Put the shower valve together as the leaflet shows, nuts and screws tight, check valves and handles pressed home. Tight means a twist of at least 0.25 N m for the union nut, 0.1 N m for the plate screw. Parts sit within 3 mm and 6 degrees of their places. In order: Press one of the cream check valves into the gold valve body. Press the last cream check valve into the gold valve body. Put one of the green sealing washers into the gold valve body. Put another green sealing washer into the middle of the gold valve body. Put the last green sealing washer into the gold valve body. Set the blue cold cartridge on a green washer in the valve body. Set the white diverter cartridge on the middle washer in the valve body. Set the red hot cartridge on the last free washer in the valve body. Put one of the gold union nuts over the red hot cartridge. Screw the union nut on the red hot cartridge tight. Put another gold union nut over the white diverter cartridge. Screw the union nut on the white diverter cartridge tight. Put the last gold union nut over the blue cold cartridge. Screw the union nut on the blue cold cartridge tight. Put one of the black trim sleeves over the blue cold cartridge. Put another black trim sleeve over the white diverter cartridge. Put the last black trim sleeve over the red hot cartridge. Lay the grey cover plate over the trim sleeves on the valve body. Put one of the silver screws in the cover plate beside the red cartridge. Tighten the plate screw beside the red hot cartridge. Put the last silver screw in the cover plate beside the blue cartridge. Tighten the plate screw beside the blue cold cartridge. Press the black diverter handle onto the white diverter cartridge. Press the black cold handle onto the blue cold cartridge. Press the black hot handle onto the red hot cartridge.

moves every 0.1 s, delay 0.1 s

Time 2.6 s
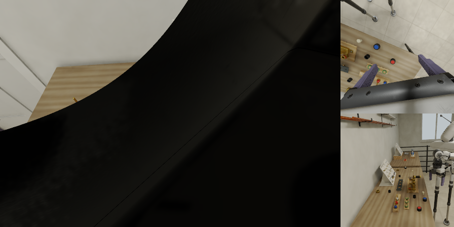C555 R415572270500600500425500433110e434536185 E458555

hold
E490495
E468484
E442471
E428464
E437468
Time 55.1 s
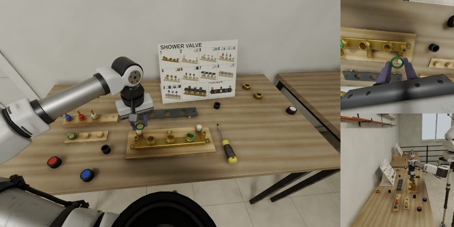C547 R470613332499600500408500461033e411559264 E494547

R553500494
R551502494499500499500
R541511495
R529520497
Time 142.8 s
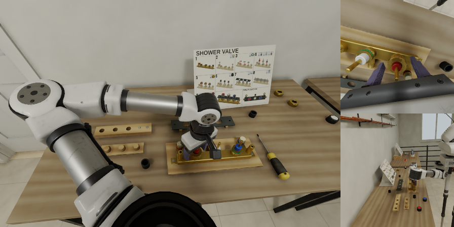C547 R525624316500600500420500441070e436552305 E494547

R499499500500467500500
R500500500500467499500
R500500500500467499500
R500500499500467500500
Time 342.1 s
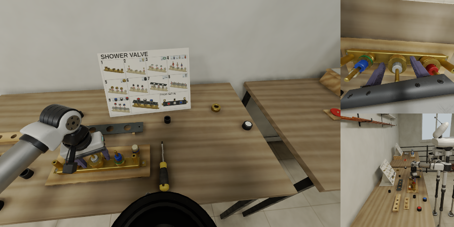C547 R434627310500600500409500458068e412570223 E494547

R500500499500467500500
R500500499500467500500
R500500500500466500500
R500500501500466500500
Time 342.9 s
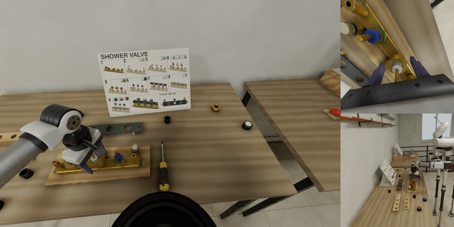C547 R434627310500600500480500402068e413565223 E494547

R500500500500467500500
R500500499500467500500
R500500499500467500500
R500500500500467500500
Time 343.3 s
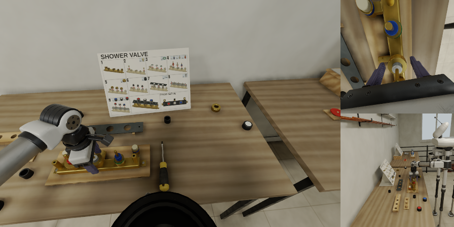C547 R434627310500600500526499404068e413562223 E494547

R500500500500467500500
R500500500500467500500
R500500500500467500500
R500500500500467500500
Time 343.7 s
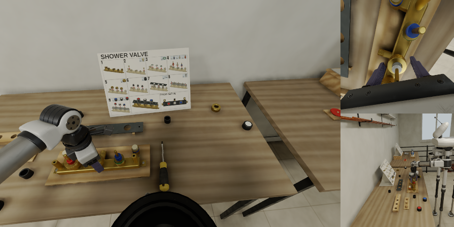C547 R434627310500600500567499425068e414560223 E494547

R500500501500467500500
R500500500500467500500
R500500500500466500500
R500500500500466500500
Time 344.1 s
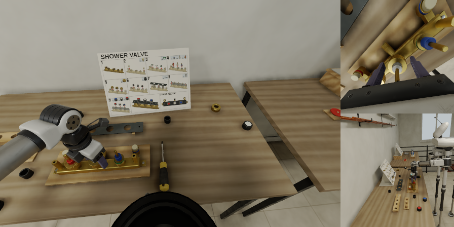C547 R434627310501600500593499463068e414557223 E494547

R500499500500467500500
R500499500500467500500
R500500500500474500500
R500500500500486500500
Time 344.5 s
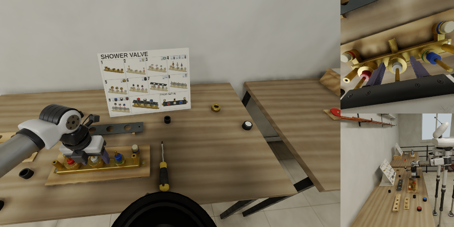C547 R434626310501600500600499503068e415553223 E494547

hold
R500500500
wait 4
R500500500500500500460
R500500500500500500460
R500500500500500500460
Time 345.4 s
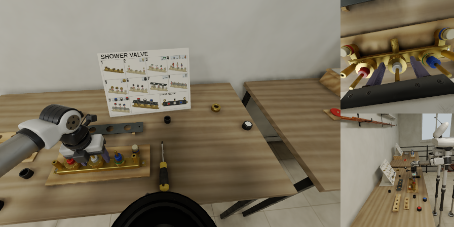C547 R434626310501600500599499516068e415552223 E494547

R500500500500500500460
R500500500500500500460
R500500500500500500490
R500500500500500500490
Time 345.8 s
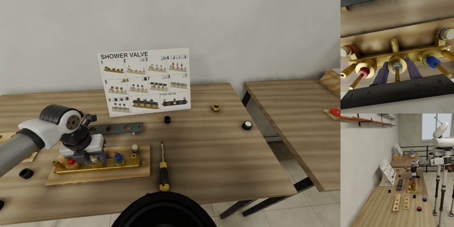C547 R434626310501600500599499516045e415552223 E494547

R500500500500500500490
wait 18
R500500500500509500500
R501500500500525500500
R501500500500538500500
R500500500500542500500
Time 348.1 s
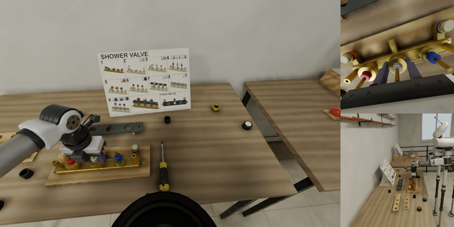C547 R434627310501600500600499494045e415553223 E494547

R500500500500543500500
R500500500500543500500
R500500500500543500500
R500500500500543500500
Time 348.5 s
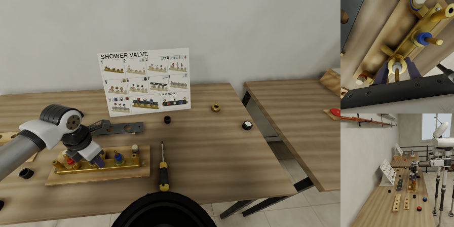C547 R434627310500600500579499439045e414557223 E494547

R500500500500543500500
R500500500500542500500
R501500500500542500500
R501500500501543500500
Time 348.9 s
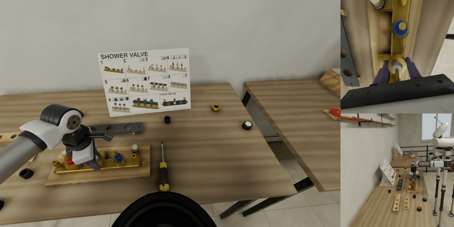C547 R434627310500600499532499405045e413560223 E494547

R500500500501543500500
R500500500501543499500
R500500500501543499500
R501500500501543500500
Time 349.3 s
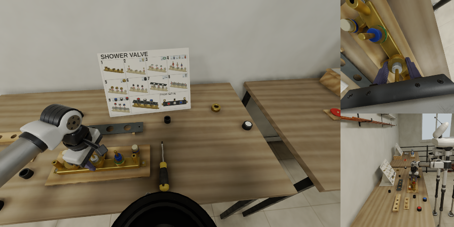C547 R434627310500600500480500402045e413564223 E494547

R501500500501543500500
R501500500501543499500
R500500500500534499500
R500500500500518499500
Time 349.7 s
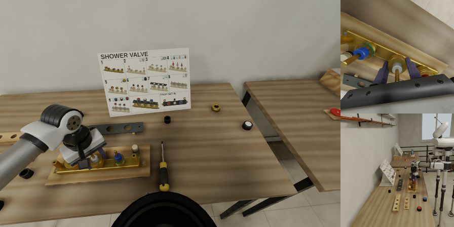C547 R434627310500600500424500436045e413566223 E494547

hold
hold
R501500500500500499523e501495499
Re501495499
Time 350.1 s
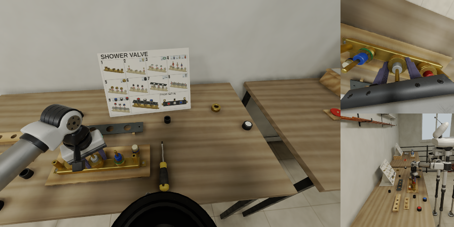C547 R434627310500600500418500443045e412567223 E494547

hold
hold
hold
hold
hold
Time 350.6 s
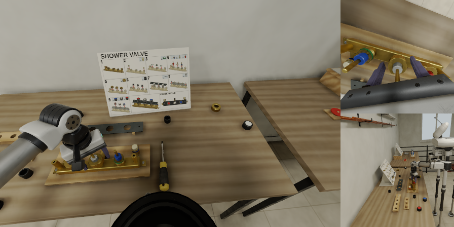C547 R435626310500600500418500443068e413565223 E494547

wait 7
R499499500500500500492
R498498501500500500460
R499499501500500500460
R500500500500500500460
R500500500500500500460
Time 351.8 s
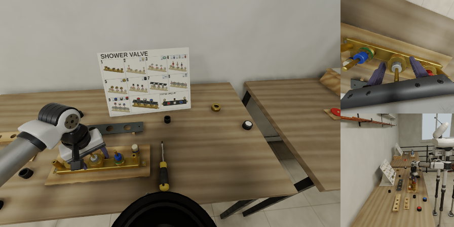C547 R434626310501600500418501443058e413565223 E494547

R500500500500500500460
R500500500500500500490
R500500500500500500490
R500500500500500500490
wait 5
R500500500500501500500
R500500500500503500500
R500500500500504500500
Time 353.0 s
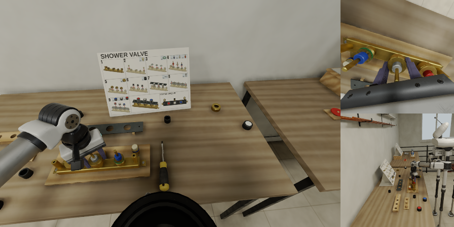C547 R434626310501600500418500443045e413565223 E494547

R500500500500504500500
R500500500500504500500
R500500500500504500500
R500500500500504500500
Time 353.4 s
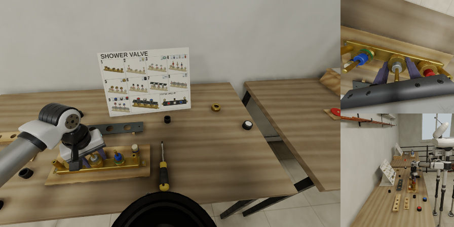C547 R434626310501600500416500446045e413565223 E494547

R500500500500504500500
R500500500500504500500
R500500500500504500500
R499500500500504500500
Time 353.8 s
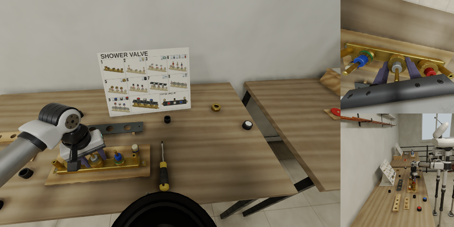C547 R434626310501600500413500451045e413566223 E494547

R499500500501504500500
R499500500501503500500
R500500500500502500500
R500500500500502500500
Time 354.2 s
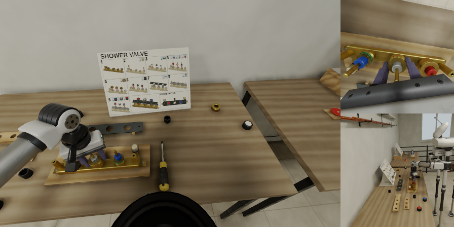C547 R434626310501600500411501455045e413566223 E494547

hold
R499500500500502500500
R499500500500502500500
R499500500500502500500
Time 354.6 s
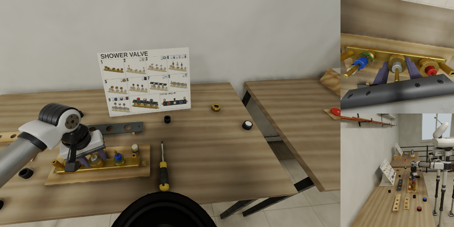C547 R434626310501600500410501456045e413566223 E494547

hold
R499500500500502500500
hold
R499500500500502500500
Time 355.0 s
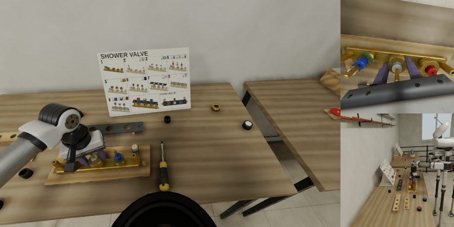C547 R434626310501600500409500458045e413566223 E494547

R499500500500502500500
hold
R499500500500502500500
hold
